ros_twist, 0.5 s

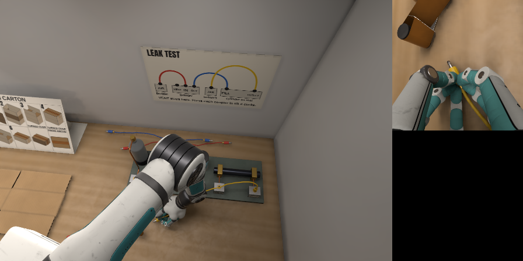R 368 14 21, -43 46 -78, 53 -57 -63, 10, tips 0 -12 144, 9 -3 142, 10 9 145, -10 9 145, -9 -3 143. Base. Camera 235 -199 1069, 49 19 -85, 37 -93 0

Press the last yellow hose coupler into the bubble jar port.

twist: {linear: {x: 0.001, y: -0.001, z: 0.007}, angular: {x: 0.00, y: 0.00, z: 0.00}}
gripper: {position: 0.000}
thumb: {thumb_x: 0.000, thumb_y: 0.000, thumb_z: 0.000}
index: {index_x: -0.003, index_y: 0.001, index_z: 0.001}
middle: {middle_x: 0.000, middle_y: 0.000, middle_z: 0.000}
ring: {ring_x: 0.002, ring_y: 0.000, ring_z: -0.001}
little: {little_x: 0.000, little_y: 0.000, little_z: 0.000}
cmd_vel: {linear: {x: 0.000, y: 0.000}, angular: {z: 0.000}}
